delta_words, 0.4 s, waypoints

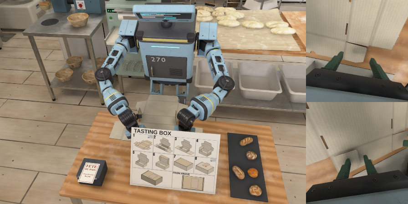R -100 1134 987, 38 92 -7, 91 -38 -16, 39. L 120 1113 952, -5 100 1, 98 5 -17, 80. Base. Camera 1164, -3 64 77, 100 4 0

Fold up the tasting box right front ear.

R right 1 down 4 away 1 tipaway 0 open 1 L left 2 down 24 away 5 ccw 1 B500500500
